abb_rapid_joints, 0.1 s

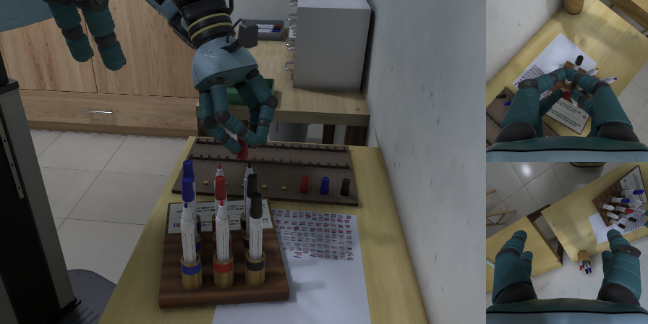R joints 92 37 -66 78 86 -115 -49, 536 -221 1137, 0 0 -100, 0 100 0, 112, tips 19 -66 131, 19 66 131, -19 66 131, -19 -66 131. L joints 38 25 -44 111 30 -86 119, 541 62 963, 54 -23 -81, -39 -92 0, 0, tips 19 4 131, 19 -7 130, -19 -14 131, -19 13 131. Torso joints 723. Base. Camera 822 -383 1241, -47 72 -51, 84 55 0
T_ROB_R: MoveAbsJ [92.2,36.6,-65.9,77.7,86.0,-115.2,-49.4], vmax, fine, tool0;
T_ROB_R: g_MoveTo 111.7;
T_ROB_R: Set_thumb [18.6,-65.9,131.2];
T_ROB_R: Set_index [18.6,65.7,131.2];
T_ROB_R: Set_middle [-18.6,65.7,131.2];
T_ROB_R: Set_ring [-18.6,-65.7,131.2];
T_ROB_L: MoveAbsJ [38.3,24.7,-44.1,110.7,29.8,-86.1,118.9], vmax, fine, tool0;
T_ROB_L: g_MoveTo 0.0;
T_ROB_L: Set_thumb [18.6,4.0,130.6];
T_ROB_L: Set_index [18.6,-7.4,130.5];
T_ROB_L: Set_middle [-18.6,-13.6,130.9];
T_ROB_L: Set_ring [-18.6,12.6,130.6];
Set_torso [722.8];
Set_base [0.0,0.0,0.0];

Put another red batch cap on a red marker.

T_ROB_R: MoveAbsJ [92.2,36.6,-65.8,77.9,86.0,-115.2,-49.3], vmax, fine, tool0;
T_ROB_L: MoveAbsJ [43.3,12.5,-50.2,102.0,21.1,-89.7,127.6], vmax, fine, tool0;
T_ROB_L: Set_thumb [18.6,-2.4,127.7];
T_ROB_L: Set_index [18.6,2.4,125.8];
T_ROB_L: Set_middle [-18.6,-3.9,127.0];
T_ROB_L: Set_ring [-18.6,2.5,126.5];
Set_base [-0.1,0.0,0.0];
